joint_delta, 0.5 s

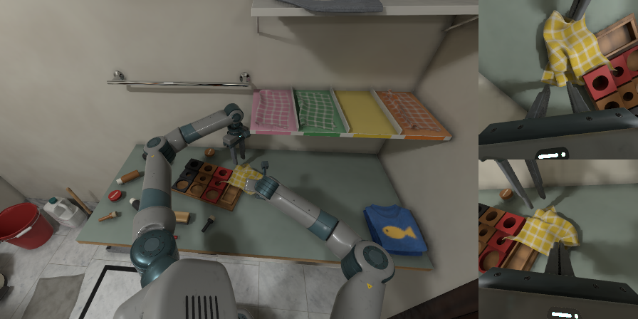R joints 86 -11 -87 90 58 -64 65, 542 358 45, 33 56 -76, 70 -69 -21, 2. L joints 84 68 -72 88 92 -101 -63, 586 530 59, 1 -9 -100, -99 -13 0, 43. Torso joints 498. Base. Camera 107 -87 834, 44 56 -71, 77 -63 -3

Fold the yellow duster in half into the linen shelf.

R495499497501494501503499 L481497497498490523497500 B500500500
